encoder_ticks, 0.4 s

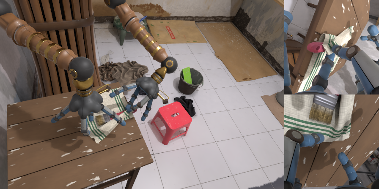R joints -17 -2 -19 92 -9 -81 60, 499 16 778, 22 -2 -98, 90 -39 21, 53, tips 0 -36 179, 146 0 158, 0 36 179, -146 0 157. L joints -3 -10 28 80 59 -85 130, 452 218 758, 27 -77 -58, 91 0 42, 0, tips 0 14 181, 115 0 177, -1 -4 181, -116 0 177. Torso joints 563. Camera 934 -37 1540, -53 34 -77, 38 91 15
1859,2028,1829,3095,1943,1130,2726,53,0,-36,179,146,0,158,0,36,179,-146,0,157,2016,1932,2367,2962,2723,1084,3524,0,0,14,181,115,0,177,-1,-4,181,-116,0,177,563

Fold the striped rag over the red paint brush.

1857,2077,1828,3052,1986,1089,2862,53,0,-36,179,146,0,157,0,36,178,-146,0,158,2016,1931,2367,2962,2723,1083,3524,0,0,-4,172,115,0,177,0,17,169,-115,0,177,563
